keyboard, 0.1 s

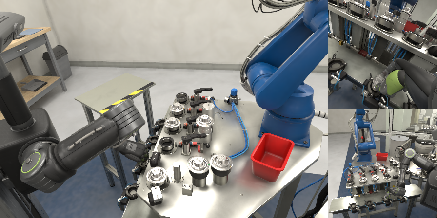R -161 738 737, 9 95 31, 96 -1 -26, 14, tips 16 30 113, 18 70 113, 7 50 61, -12 47 56, -26 45 51. Camera 808, -5 56 83, 100 9 0

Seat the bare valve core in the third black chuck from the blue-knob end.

> f3 x13
